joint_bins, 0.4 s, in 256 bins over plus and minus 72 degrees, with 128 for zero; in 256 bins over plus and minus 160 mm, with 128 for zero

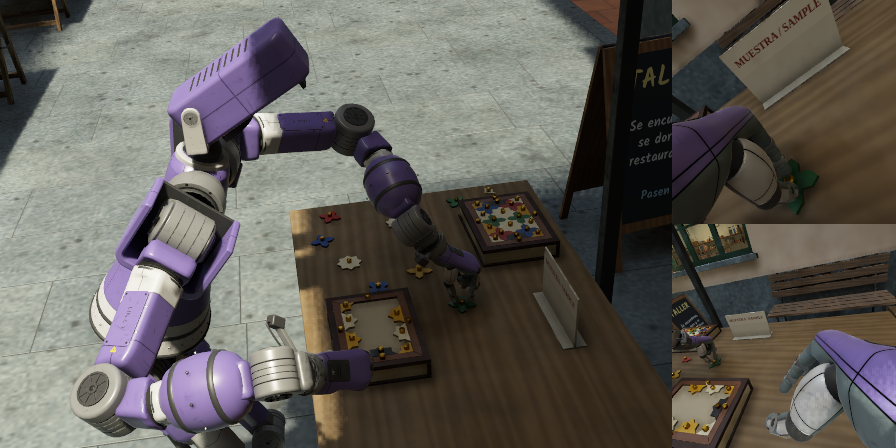R joints 162 125 -128 116 -70 70 -172, 336 -346 212, -5 71 -70, 100 6 0, 15, tips 15 26 124, 15 68 125, 6 44 74, -10 40 66. L joints 103 28 -112 92 39 -61 96, 566 91 22, 0 0 -100, -99 -15 0, 3, tips 15 -33 125, 16 -58 126, 7 -44 74, -10 -41 66. Torso joints 471. Base. Camera 438 -1413 1135, -8 85 -51, 100 4 -9

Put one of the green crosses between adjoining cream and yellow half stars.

128 128 128 128 128 128 128 38 128 128 128 128 128 128 128 128 128 128 128 128 136 130 133 140 136 115 127 1 129 119 125 128 130 126 128 128 126 128 128 125 128 128 128 128
